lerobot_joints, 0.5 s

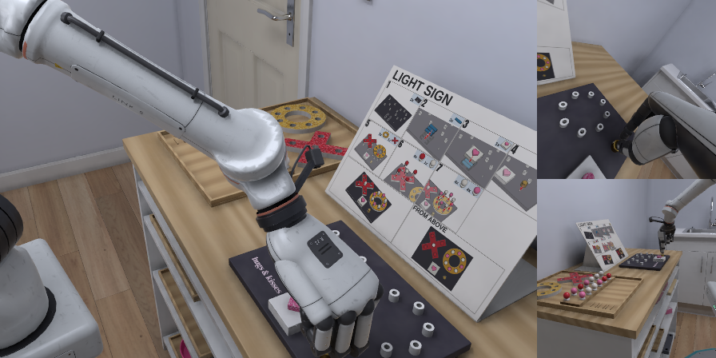R joints 43 2 119 -50 39 56, 415 -419 66, 0 0 -100, 17 -99 0, 0, tips 21 54 176, 23 75 179, 9 61 105, -14 57 94, -30 55 85. Torso joints 386. Base. Camera 51 -742 639, 51 67 -54, 79 -61 0
{"j1.pos": 43.2, "j2.pos": 2.4, "j3.pos": 119.1, "j4.pos": -50.3, "j5.pos": 39.3, "j6.pos": 56.0, "grip.pos": 0, "thumb_x.pos": 21.3, "thumb_y.pos": 53.7, "thumb_z.pos": 176.3, "index_x.pos": 23.5, "index_y.pos": 74.9, "index_z.pos": 178.7, "middle_x.pos": 8.9, "middle_y.pos": 61.4, "middle_z.pos": 104.9, "ring_x.pos": -14.0, "ring_y.pos": 57.2, "ring_z.pos": 93.9, "little_x.pos": -29.9, "little_y.pos": 55.1, "little_z.pos": 84.6, "t1.pos": 385.8, "forward.pos": 0.0, "left.pos": 0.0, "turn_left.pos": 0.0}

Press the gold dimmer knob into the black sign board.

{"j1.pos": 43.2, "j2.pos": 2.7, "j3.pos": 119.3, "j4.pos": -50.7, "j5.pos": 38.9, "j6.pos": 56.6, "grip.pos": 0, "thumb_x.pos": 21.8, "thumb_y.pos": 60.0, "thumb_z.pos": 175.3, "index_x.pos": 24.2, "index_y.pos": 68.7, "index_z.pos": 176.8, "middle_x.pos": 8.6, "middle_y.pos": 61.5, "middle_z.pos": 104.8, "ring_x.pos": -14.0, "ring_y.pos": 57.3, "ring_z.pos": 92.6, "little_x.pos": -30.0, "little_y.pos": 55.6, "little_z.pos": 84.1, "t1.pos": 385.8, "forward.pos": 0.0, "left.pos": -0.1, "turn_left.pos": 0.0}
